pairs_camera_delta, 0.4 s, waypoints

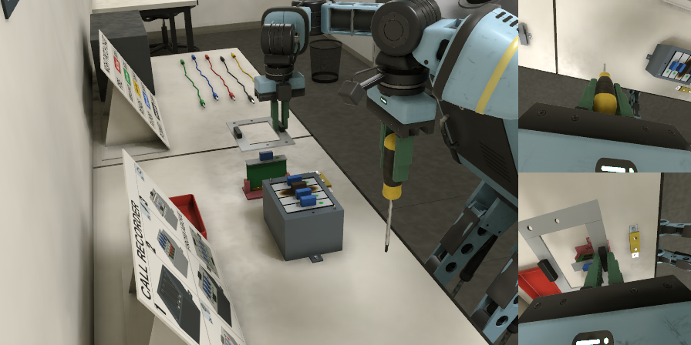R 51 -118 1356, 4 88 48, 97 -15 21, 11. L 197 -9 817, 4 88 48, -26 -45 85, 29. Base. Camera 702, -4 -88 -48

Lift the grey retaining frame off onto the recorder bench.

R: position x=-39 y=-40 z=+83 rotation rx=+0.1 ry=+0.0 rz=+0.2 grip=-11 | L: position x=+0 y=+0 z=+0 grip=-29 | base forward=+0 left=+0 turn_left=+0.0
